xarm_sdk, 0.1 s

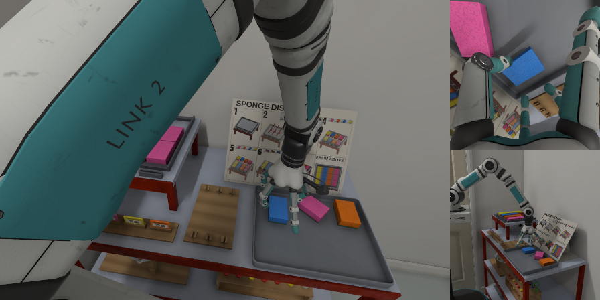R 564 -216 79, -1 1 -100, -13 99 1, 80, tips 0 -48 147, 109 -36 133, 28 39 147, -28 39 147, -112 -36 130. Base. Camera 99 -156 596, 76 20 -62, 29 -96 5
arm.set_servo_cartesian([563.5, -215.8, 78.9, 179.6, -0.3, -172.7])
arm.set_gripper_position(429)
arm.move_thumb(0.0, -47.5, 147.0)
arm.move_index(109.1, -35.5, 132.6)
arm.move_middle(28.0, 39.0, 146.8)
arm.move_ring(-28.3, 38.9, 146.7)
arm.move_little(-111.7, -36.2, 130.3)
base.move(0.0, 0.0, 0.0)

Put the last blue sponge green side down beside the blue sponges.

arm.set_servo_cartesian([563.0, -217.5, 57.0, 179.8, -0.2, -172.7])
arm.set_gripper_position(430)
arm.move_thumb(0.0, -47.6, 146.9)
arm.move_index(112.0, -36.8, 129.6)
arm.move_middle(28.2, 39.1, 146.8)
arm.move_ring(-28.5, 39.0, 146.7)
arm.move_little(-113.2, -36.5, 128.8)
base.move(0.1, 0.1, 0.0)
